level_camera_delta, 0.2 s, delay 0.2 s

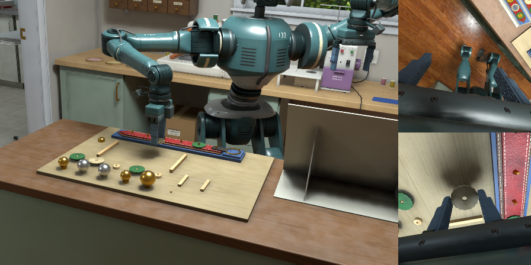R -100 509 1276, 0 100 0, 32 0 95, 46. L 512 259 1380, 0 100 0, -97 0 -23, 110. Base. Camera 581, 2 35 94, 100 -6 0

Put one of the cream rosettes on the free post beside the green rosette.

R558504561500500500490 L500500500 B500500500
